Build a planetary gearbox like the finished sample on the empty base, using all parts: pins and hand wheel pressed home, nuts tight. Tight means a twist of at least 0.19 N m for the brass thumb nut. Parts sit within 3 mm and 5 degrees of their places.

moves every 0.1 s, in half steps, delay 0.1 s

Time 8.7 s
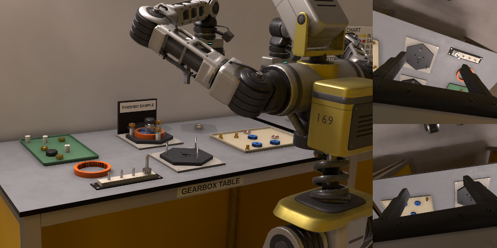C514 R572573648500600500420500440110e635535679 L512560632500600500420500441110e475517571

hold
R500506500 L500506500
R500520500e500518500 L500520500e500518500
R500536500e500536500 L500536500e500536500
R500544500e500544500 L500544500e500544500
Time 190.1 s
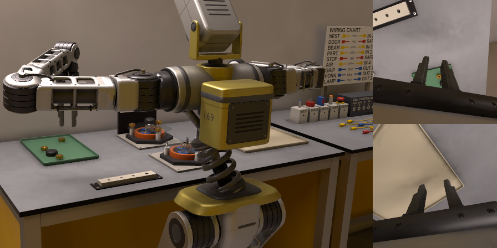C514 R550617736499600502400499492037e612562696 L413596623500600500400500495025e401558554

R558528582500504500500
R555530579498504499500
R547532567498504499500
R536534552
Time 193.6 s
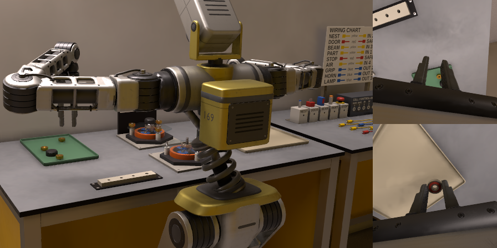C514 R545614731500600501400500497029e610562698 L413596623500600500400500495025e401558554

R433490408
R434490408
R436490411
R435490413
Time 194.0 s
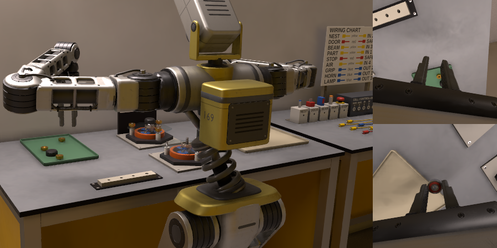C514 R531612711500600500400500497029e603562702 L413596623500600500400500495025e401558554

R436490411
R434490410e430498533
R434490410e415494532
R436492411e406496528
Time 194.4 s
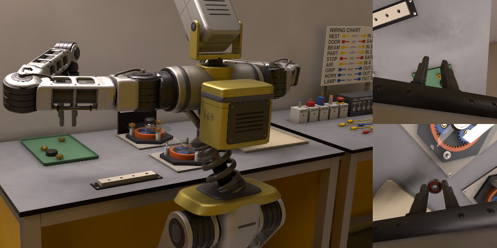C514 R517610692500600500400500497029e587562709 L413596623500600500400500495025e401557554

R437494414e403500523
R444498423e407500514
R452504435e421502506 Le503498499
R469512454
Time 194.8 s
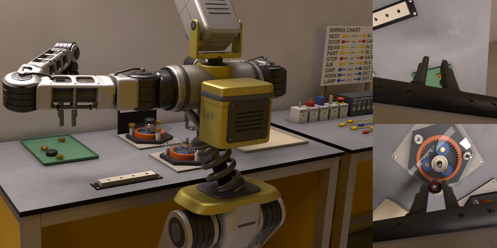C514 R506609675500600500400500497029e567562712 L413596623500600501400500495025e401557554

R478514472
R490510488
R498508495
R500504500499500502500
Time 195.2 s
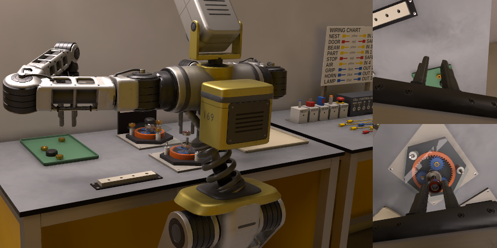C514 R503612671500600500400500497029e562564712 L413596623500600500400500495025e401558554

hold
hold
hold
R503502499
R503504497
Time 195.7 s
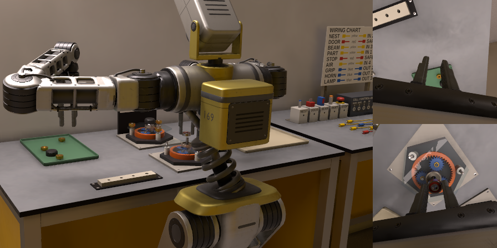C514 R503612671499600500400499497029e562564712 L413596623500600500400500495025e401558554

R503506497
R503506497
R503508499
R502508501500502500500
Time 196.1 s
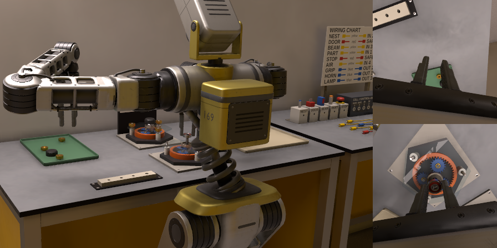C514 R504613670499600500400499497029e563565712 L413596623500600500400500495025e401558554

R500506500500516500500
R500506500500524500500
R500504500500504500500
R500502500500482500500
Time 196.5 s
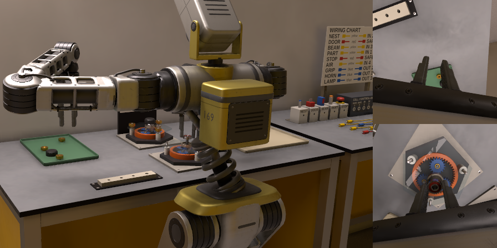C514 R504615671500600500400500506029e563566712 L413596623500600500400500495025e401558554

R500500500500482500500
hold
hold
R500512500
